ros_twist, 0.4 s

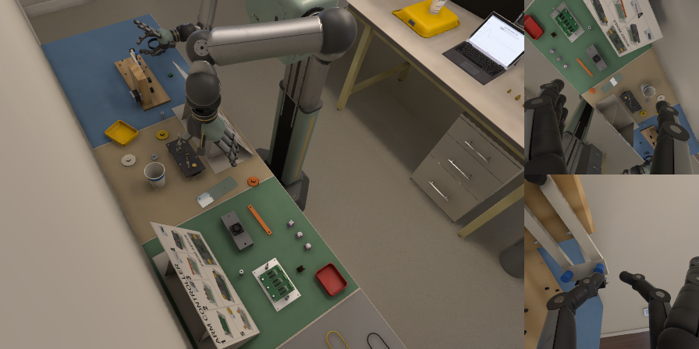R 439 -503 1047, 100 0 0, 0 -17 98, 23, tips 0 -22 145, 23 102 129, 0 19 147, -23 102 129. L 559 363 1365, 0 0 -100, 77 -63 0, 126, tips 0 76 145, 23 -74 147, 0 -74 147, -23 -74 147. Base. Camera 801 884 2160, -35 -41 -84, -83 54 8

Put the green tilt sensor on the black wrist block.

right_twist: {linear: {x: -0.062, y: 0.000, z: -0.002}, angular: {x: 0.00, y: 0.00, z: 0.00}}
right_gripper: {position: 0.023}
right_thumb: {thumb_x: 0.000, thumb_y: 0.000, thumb_z: 0.000}
right_index: {index_x: 0.000, index_y: 0.000, index_z: 0.000}
right_middle: {middle_x: 0.000, middle_y: 0.000, middle_z: 0.000}
right_ring: {ring_x: 0.000, ring_y: 0.000, ring_z: 0.000}
left_twist: {linear: {x: 0.000, y: 0.000, z: 0.000}, angular: {x: 0.00, y: 0.00, z: 0.00}}
left_gripper: {position: 0.126}
left_thumb: {thumb_x: 0.000, thumb_y: 0.000, thumb_z: 0.000}
left_index: {index_x: 0.000, index_y: 0.000, index_z: 0.000}
left_middle: {middle_x: 0.000, middle_y: 0.000, middle_z: 0.000}
left_ring: {ring_x: 0.000, ring_y: 0.000, ring_z: 0.000}
cmd_vel: {linear: {x: 0.000, y: 0.000}, angular: {z: 0.000}}
